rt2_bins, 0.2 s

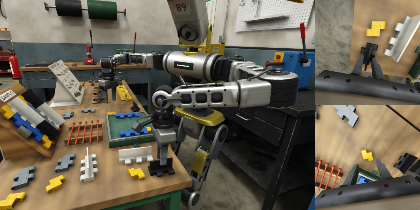R 331 -340 96, 0 0 -100, -95 -31 0, 51. L 438 203 56, 0 0 -100, -45 -89 0, 24. Base. Camera 773 540 412, -64 -69 -34, -74 67 2

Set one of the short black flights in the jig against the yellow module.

0 128 128 128 128 128 128 138 128 128 124 128 128 128 199 128 128 128
